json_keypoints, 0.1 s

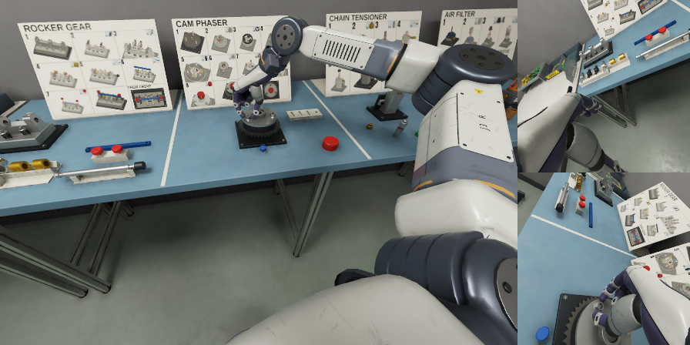R 592 -283 86, -1 -1 -100, 73 69 -1, 7, tips 15 31 124, 16 63 125, 6 44 73, -10 40 66, -22 39 59. L 399 400 164, 0 0 -100, -100 0 0, 96, tips 15 12 123, 21 -106 124, 4 -106 125, -13 -107 122, -28 -104 102. Base. Head -31 46. Camera 119 -41 385, 60 -35 -72, -51 -86 0
{"right": {"points": [592.3, -282.1, 205.6, 581.6, -292.3, 85.8, 601.5, -273.6, 85.5], "thumb": [15.1, 31.1, 123.9], "index": [15.8, 63.3, 125.2], "middle": [6.3, 43.5, 73.3], "ring": [-10.0, 39.8, 65.7], "little": [-21.8, 39.1, 59.2]}, "left": {"points": [399.4, 399.9, 284.3, 341.3, 399.8, 164.4, 457.3, 400.0, 164.2], "thumb": [15.1, 12.0, 123.1], "index": [21.1, -105.7, 124.2], "middle": [4.0, -106.2, 125.3], "ring": [-12.5, -106.9, 121.5], "little": [-28.1, -104.4, 102.2]}, "base": [0.0, 0.0, 0.000], "head": [-0.532, 0.801]}

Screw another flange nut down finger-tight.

{"right": {"points": [592.4, -281.1, 204.6, 587.1, -295.1, 84.8, 597.1, -269.2, 84.5], "thumb": [15.3, 30.8, 123.9], "index": [15.7, 63.5, 125.2], "middle": [6.4, 43.4, 74.6], "ring": [-10.1, 39.8, 66.1], "little": [-21.6, 39.2, 59.3]}, "left": {"points": [399.7, 399.9, 284.4, 341.6, 399.8, 164.5, 457.6, 399.9, 164.4]}}
